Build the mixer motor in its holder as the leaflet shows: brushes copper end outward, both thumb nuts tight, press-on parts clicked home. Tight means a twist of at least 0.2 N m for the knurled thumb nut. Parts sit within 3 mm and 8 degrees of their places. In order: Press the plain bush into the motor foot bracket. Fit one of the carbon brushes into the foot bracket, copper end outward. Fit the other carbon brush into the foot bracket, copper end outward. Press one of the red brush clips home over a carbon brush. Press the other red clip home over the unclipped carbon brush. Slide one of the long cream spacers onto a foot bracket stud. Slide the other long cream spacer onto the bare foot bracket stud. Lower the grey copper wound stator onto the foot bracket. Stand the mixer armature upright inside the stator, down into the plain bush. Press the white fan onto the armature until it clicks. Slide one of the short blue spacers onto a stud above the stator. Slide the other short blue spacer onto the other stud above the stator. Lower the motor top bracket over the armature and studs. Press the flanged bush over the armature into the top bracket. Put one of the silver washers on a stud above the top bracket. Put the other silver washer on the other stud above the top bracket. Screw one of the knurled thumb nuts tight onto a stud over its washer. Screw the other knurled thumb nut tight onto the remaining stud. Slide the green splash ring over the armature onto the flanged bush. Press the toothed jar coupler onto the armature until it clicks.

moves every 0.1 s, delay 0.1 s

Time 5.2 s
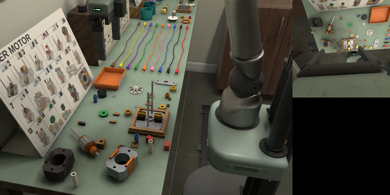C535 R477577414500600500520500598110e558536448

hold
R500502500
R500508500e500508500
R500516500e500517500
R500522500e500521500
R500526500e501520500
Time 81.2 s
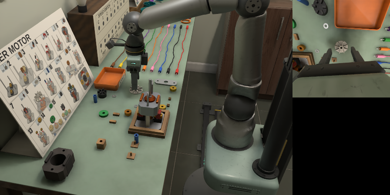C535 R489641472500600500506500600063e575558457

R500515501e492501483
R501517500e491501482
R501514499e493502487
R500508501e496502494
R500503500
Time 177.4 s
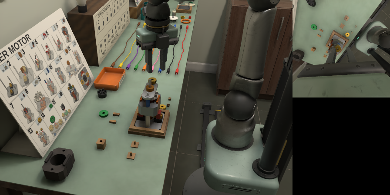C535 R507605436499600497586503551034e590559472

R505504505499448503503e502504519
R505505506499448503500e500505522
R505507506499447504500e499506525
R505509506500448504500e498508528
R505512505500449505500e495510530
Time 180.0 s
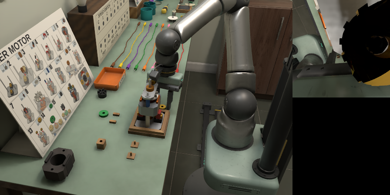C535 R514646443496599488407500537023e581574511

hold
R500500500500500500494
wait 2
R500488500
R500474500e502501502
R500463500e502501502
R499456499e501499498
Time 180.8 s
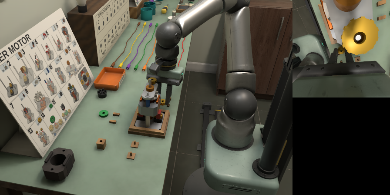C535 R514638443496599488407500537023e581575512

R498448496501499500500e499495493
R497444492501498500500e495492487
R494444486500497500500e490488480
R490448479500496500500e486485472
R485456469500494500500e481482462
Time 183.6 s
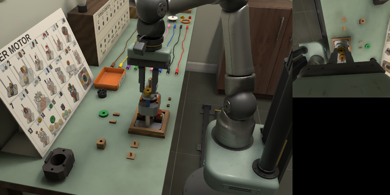C535 R501611416496599488403499523023e570562483

R500500500500552500500e519494482
R500501500500553500500
R500501500500553500500
R500501500500553500500e507496483
R500501500500554500500
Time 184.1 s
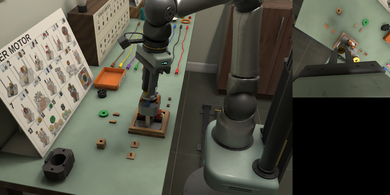C535 R501611416488599496461499592023e580559474

R500501500500553500500
R500501500500553500500
R500501500500553500500
R500501500500554500500
R500501500500554501500
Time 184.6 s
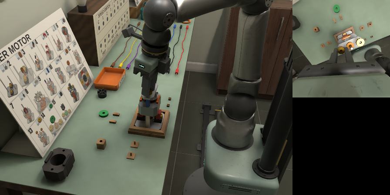C535 R501611416490599509559499581023e581558463

R500501500500553501500
R500501500500553500500
R500501500500553500500
R500501500500549500500
R500501500500531500500
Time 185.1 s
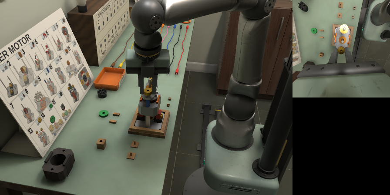C535 R501611416502599513600499490023e578558453

hold
hold
hold
R500500500500500500500
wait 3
R500500500500500500514
R500500500500500500506
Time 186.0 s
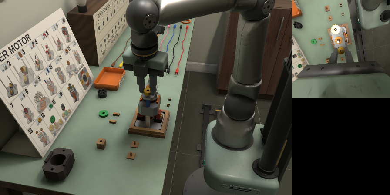C535 R501611416506599512593499463023e577558452

hold
hold
R500500500499491501500
R500500500497470501500
R500500501495453501500
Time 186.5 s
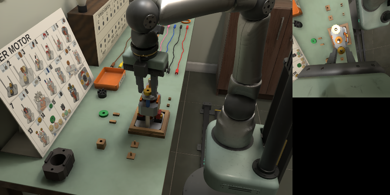C535 R501611416504599512595500468029e577558453

R500500500494447500500
R500499500494447498500
R500499500495447497500
R500500500496447497500
R500500500498447498500
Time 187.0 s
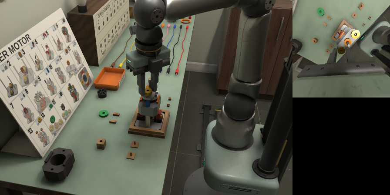C535 R501611416499600502579499561029e580558459

R500500500500446500500
R500500500500446500500
R500500500500447500500
R500500500500447500500e498500503
R500500500500447500500
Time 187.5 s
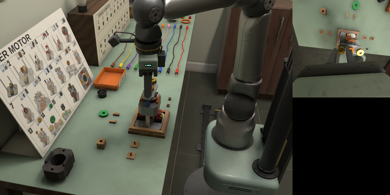C535 R501611416500600500488500599029e580558459

R500500500500446500500
R500500500500446500500
R500500500501447500500
R500500500501447500500
R500500500500447500500
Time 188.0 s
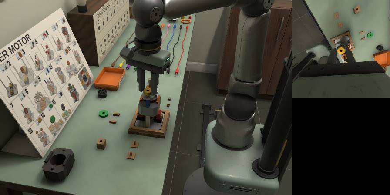C535 R501611416500600500409500541029e580558460

R500500500500447500500e498500504
R500500500500447500500
R500500500500446500500
R500500500500446500500
R500500500500447500500
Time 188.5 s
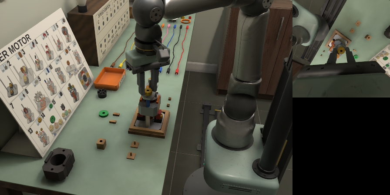C535 R501611416500600500418500442029e579558461

R500500500500447500500
R500500500500447500500
R500500500500447500500e497501504
R500500500500455500490
R500500500500476500500
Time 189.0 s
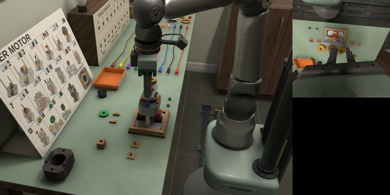C535 R501611416500600500507500400029e579558462

hold
hold
R500500500500509500493
R500500500500532500504
R500500500500551500500
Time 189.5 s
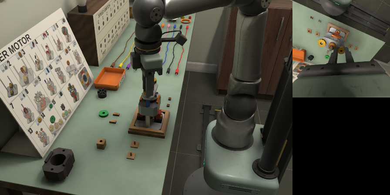C535 R501611416500600500523500403023e579558462

R500500500500557500500
R500500500500557500500
R500500500500557500500
R500500500500558500500
R500500500500558500500
